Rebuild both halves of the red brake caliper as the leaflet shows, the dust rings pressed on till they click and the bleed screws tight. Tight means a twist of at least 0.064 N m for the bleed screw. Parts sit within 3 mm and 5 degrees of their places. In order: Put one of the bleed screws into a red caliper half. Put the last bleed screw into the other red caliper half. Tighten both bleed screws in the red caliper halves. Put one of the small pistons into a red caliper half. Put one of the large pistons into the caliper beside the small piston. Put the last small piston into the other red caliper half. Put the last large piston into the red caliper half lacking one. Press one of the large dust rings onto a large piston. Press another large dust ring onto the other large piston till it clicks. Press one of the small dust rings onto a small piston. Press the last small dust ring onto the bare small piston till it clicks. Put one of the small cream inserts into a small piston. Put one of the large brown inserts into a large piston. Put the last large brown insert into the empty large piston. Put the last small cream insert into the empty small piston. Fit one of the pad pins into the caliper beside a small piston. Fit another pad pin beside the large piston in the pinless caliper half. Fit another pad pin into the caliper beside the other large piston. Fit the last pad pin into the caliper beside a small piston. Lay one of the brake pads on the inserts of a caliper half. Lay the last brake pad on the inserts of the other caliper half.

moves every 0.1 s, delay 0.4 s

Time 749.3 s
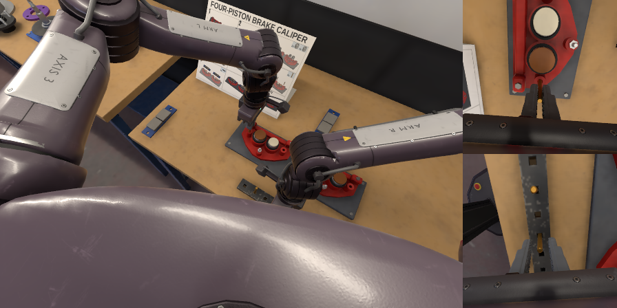C565 R537654280500600500555500584026e603553288 L518645346500600500445500416007e454543324

hold
hold
L499501499500500500515
hold
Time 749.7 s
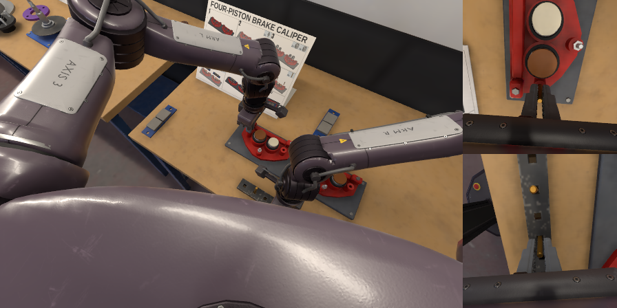C565 R537656280500600500555500584008e603555287 L518650346500600500445500416007e455546324

hold
hold
hold
hold
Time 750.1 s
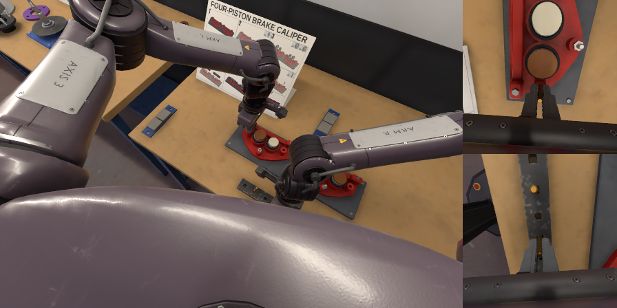C565 R537656280500600500555500584007e603555288 L518650346500600500445500417007e455546324

R500495499 L499494499
R501489499 L499488499
R504482500 L499479498e497487500
R510475501 L499469495e497481499
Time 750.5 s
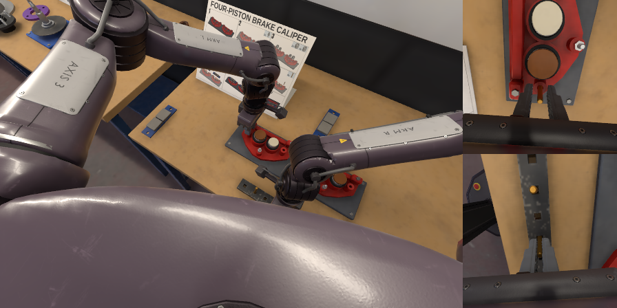C565 R537656280500600500555500584007e603555287 L518650346500600500445500417022e455546324

R520472504 L500469484500500500504e494482499
R531475506 L502479466e491490500
R539480507 L503491453e495497500
R543485508 L503501449e500502500
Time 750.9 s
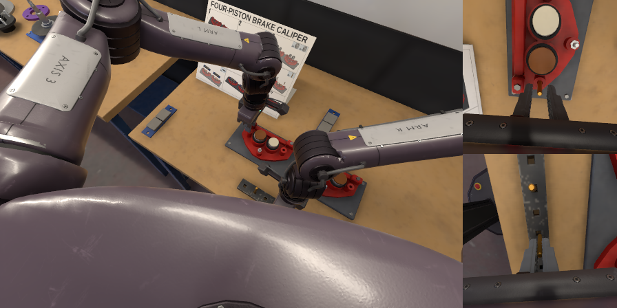C565 R539650280500600500555500584007e605552286 L518644345500600500445500417022e454543324

R544488509 L502507449
R545488510 L502509448
R545489510 L502508449
R544492510e513500459 L501509448
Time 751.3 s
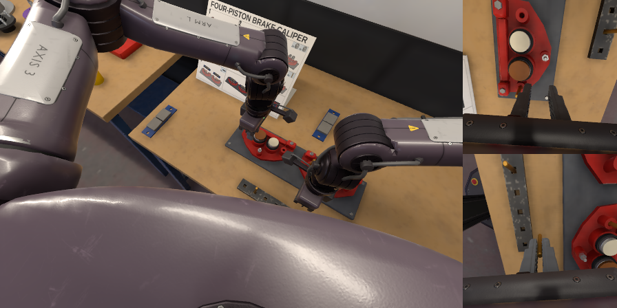C565 R553640284500600500555500584007e618543273 L519636330500600501445501417026e451538324

R544496509e508501466 L501509453
R545500509 L501509461
R540506509 L500507472499499500500
R530513507 L499505481
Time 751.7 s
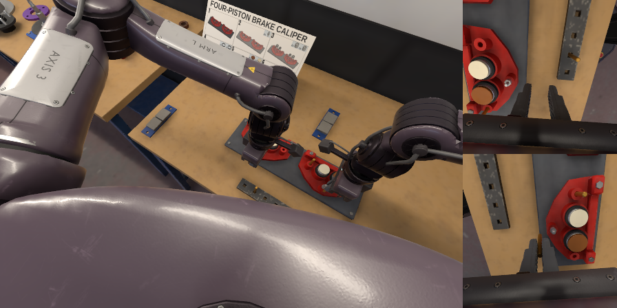C565 R573635289499600500555500584007e628542250 L520640308500600501445500416026e454541324

R519514504 L499502490
R511511502
R505506501
hold
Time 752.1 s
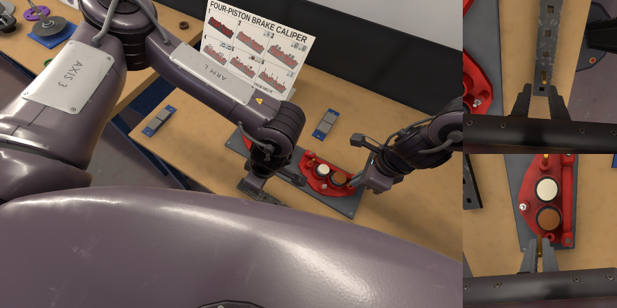C564 R592637293499600500555501584007e631544237 L520644293500600500446500416026e460546324

L499500499
hold
hold
L499505499
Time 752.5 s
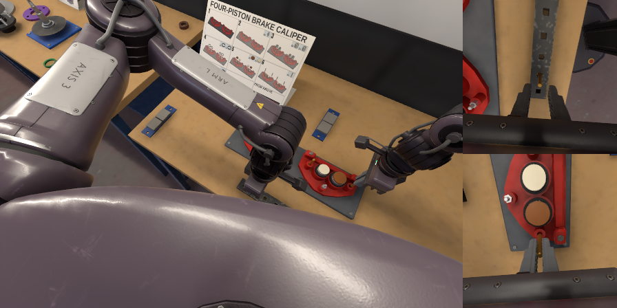C565 R597642294500600500555500584007e631545235 L520644292500600500446499416026e461547323

L499512499
L499518499e504509499
L499521499e504510499
L498519499e503510499
L499513499501500499474e502508499
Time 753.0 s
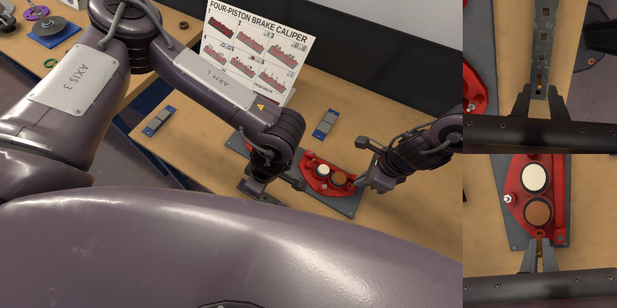C565 R597642294500600500555500584007e631545235 L520646292499600499446499416026e461547323

L499507499e500504500
hold
L499500500
hold
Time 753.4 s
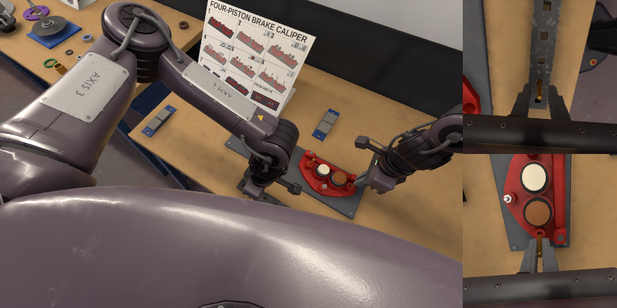C565 R597642294500600500555500584007e631545235 L520654291499600499446499416026e463552323

L499500499
hold
hold
hold
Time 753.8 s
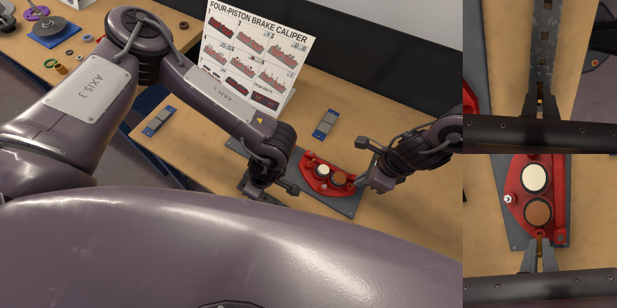C565 R597642294500600500555500584007e631545235 L520656292500600500446500416007e463553323

L499493500
L500485501
L504477506
L509473513500500500500
L516475522
R499499499 L522481531
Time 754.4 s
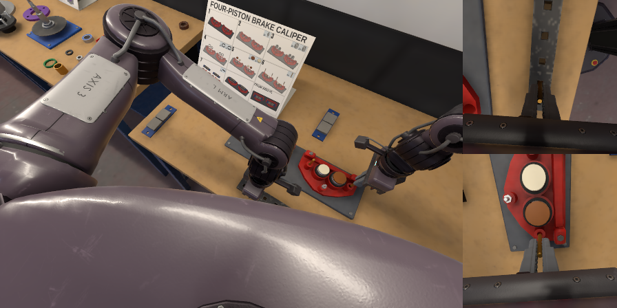C565 R597642294500600500555500584007e631545235 L520655292500600500446500416007e463553323

L526487536
L528492537e518492495
L528494537e522493493
L526495537
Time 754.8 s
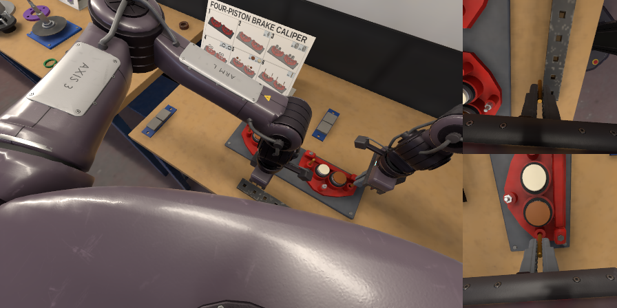C565 R597642294500600500555500584007e631545235 L525645298500600500446500416007e462546323

L522498532
L518501525
L512503516501501499500
L506502509
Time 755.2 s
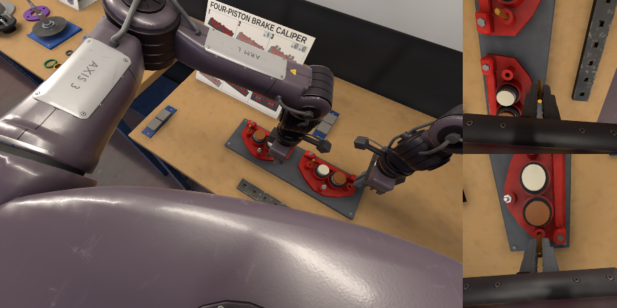C565 R596642294500600500555500584007e631545235 L537641314500600499446499416007e469543321

L501501504
hold
hold
hold
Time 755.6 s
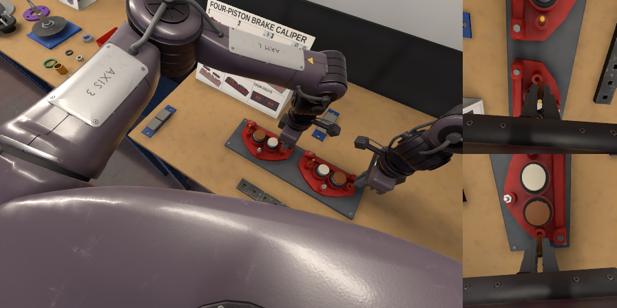C565 R596642294500600500555500584007e631545235 L546641325500600500445500416007e477544318

hold
R499501499 L500501498
R498502500 L500503498
R498504500 L499505498
R499505499 L499506499
R499508499 L499508499
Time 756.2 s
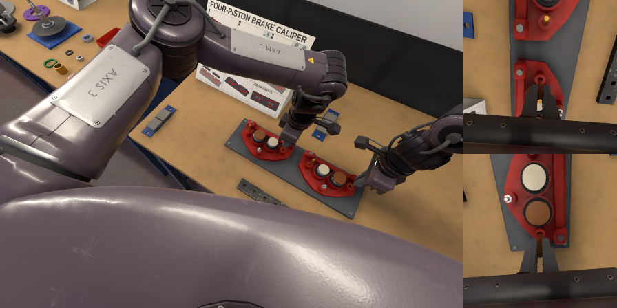C565 R596642294500600500555500584007e631545235 L546642327500600500445500417007e477544318

R499510499 L500510499
R499511499 L500511499
R499511499 L499511499
R499509499 L499509498
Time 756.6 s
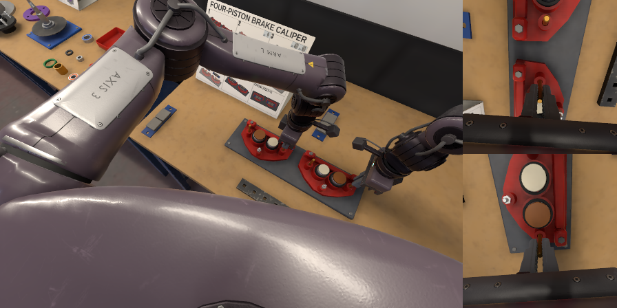C565 R596644294500600500555500584007e631545236 L547644327500600500445500417007e478546317

R499505499 L500505499
L500502499
hold
hold
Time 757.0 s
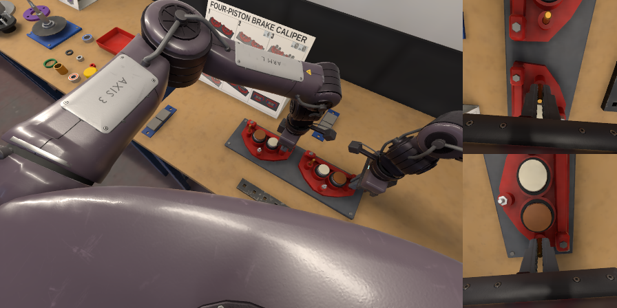C565 R596649294500600500555500584007e631546238 L547649327500600500445500417007e479549317

R499500499500500500515 L500501499500500500515
hold
hold
hold
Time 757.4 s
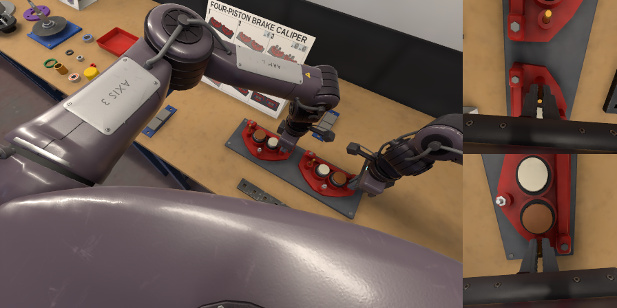C564 R597650294500600500555500584007e631547239 L547650327500600500445500417007e480550317

L498500499
R498499499
R498495499 L497494499
R498489499 L498487499
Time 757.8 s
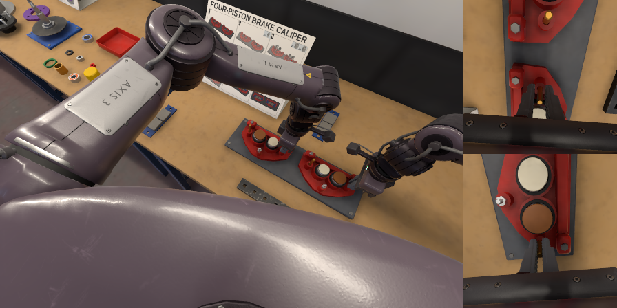C565 R596650294500600500555500584011e631547238 L547650327500600500445500417022e480550317

R499480500 L498478499
R499472501500499500500 L495469500500501500500
R499470510500493500540 L483469504500505500540e484477506
R499475526500483500540 L465478510500512500540
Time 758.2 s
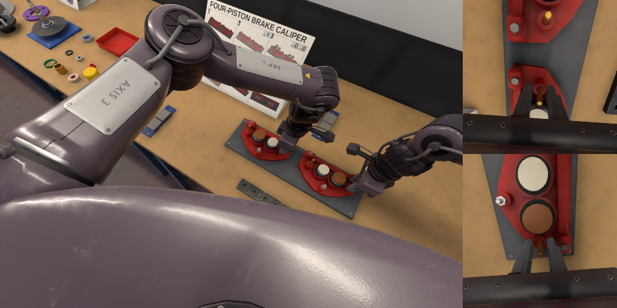C565 R596651294500600500555500584022e631547238 L547651326500600500445500417022e479549317

R498485539500475500540 L453489515499517500540
R497496545500471499540 L448496517499519500540
R498505546500470499540 L448499517500519500538
R500510545500471500538 L449499515500519500500e461487503
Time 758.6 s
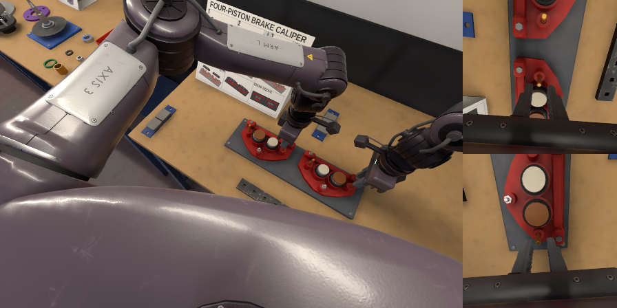C564 R596640296500600501551500586022e631545237 L543638327500600501442500418022e474542319

R500512543500471500500 L449499514500519500500
R500513542501471500500 L449499514500519500500
R499513543501471500500 L448502514500519500500
R499512544501471500500 L448506515500518501500
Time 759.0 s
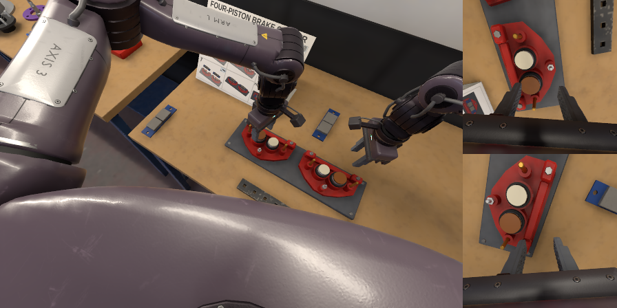C565 R596637314500600500512500599049e627541253 L523636334500600500422500437063e456536323

R499512544501471499500e467503541 L448509516500518501500
R499512544501471499500 L450510516500518500500
R499511540501473500500 L449510514500519500500e465509492
R499509533501478500500e465518529 L450510514500519500500e463516490
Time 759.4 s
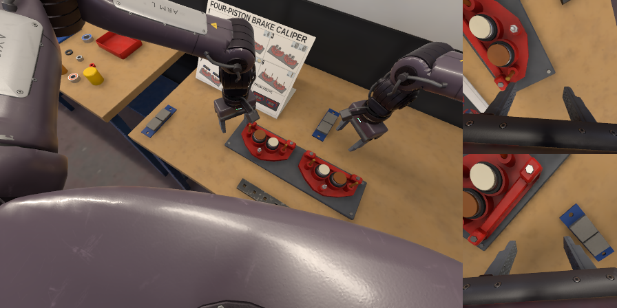C565 R596642332499600500474500596072e619542270 L504636340501600500409500459072e437531322

R500507524501484500500e471518521 L449510515500518500500e468517490
R500504514501489500500 L449509515500519500500e471515489
R501501506501494499500 L450509515501519500500e475516489
R500500501 L451509514501519500500e478517489
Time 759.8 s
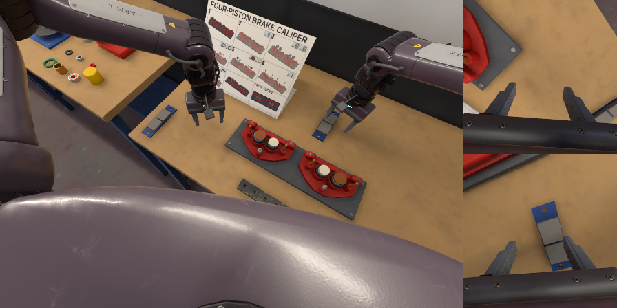C565 R596649353499600500431500573072e604544286 L479640348500600500401500490072e422531318

R500499499500500500500 L451510514500519501500e482513490
L450510515500518501500e485512491
L455509514501517500500e488511492
L462507511501515500500
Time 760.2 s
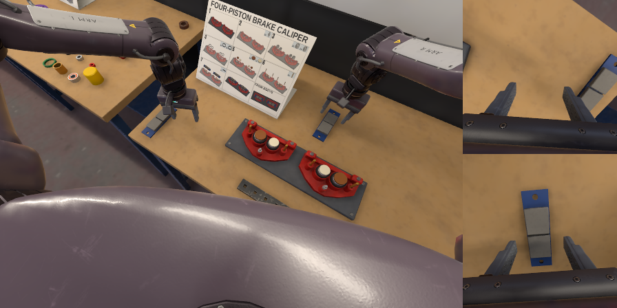C565 R597651361500600500419500559072e597549292 L457645355500600500402501518072e408538313

L472505508500511500500
L483502505500507500500
L492501502
hold
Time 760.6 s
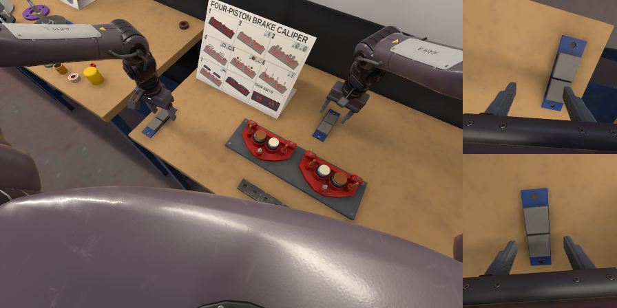C565 R597651362500600500419500559072e596549292 L438649361500600499409500541072e399543307

L500499498
hold
hold
hold
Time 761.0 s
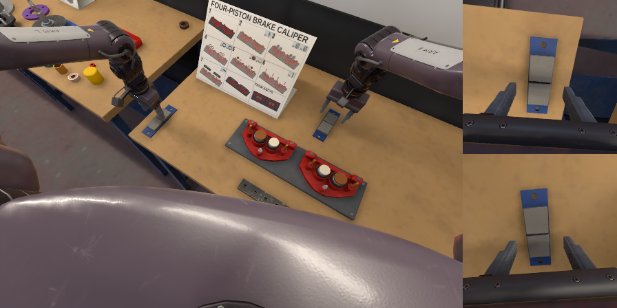C565 R597651361500600500419500559072e596549292 L427651365500600500416501554072e398544306

R501500498 L501498499
R502500497 L502498498
L503498498
hold
hold
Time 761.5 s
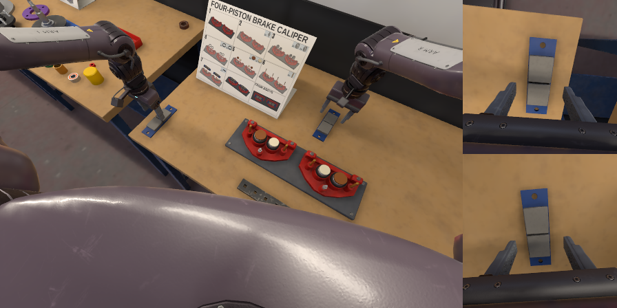C565 R597651361500600500419500559072e596549292 L427651365500600500416500554072e398544306

hold
R500506497 L500506499
R501514497 L500514500
R501522498 L501522500500501501500
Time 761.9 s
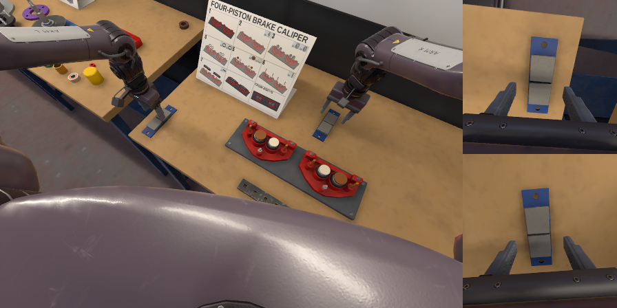C565 R597651361500600500419500559072e596549292 L428651365500600500416500554072e398544306

R501525499500501500500e485526506 L501525501
R501521498e487524504 L501521501
R501515497500500500466 L501514500501500500466
R501508497 L501507498
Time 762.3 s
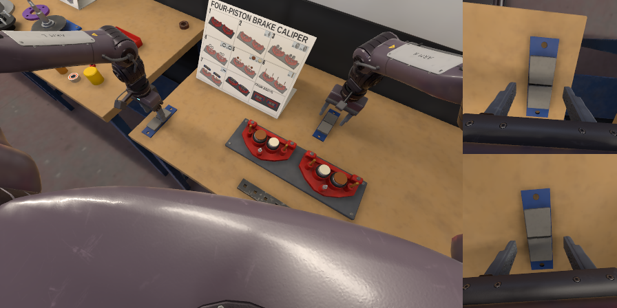C565 R597655361500600500419500559072e596551293 L428655365500600500416500554072e399545308

R500503497 L500502498
L500500499
hold
hold
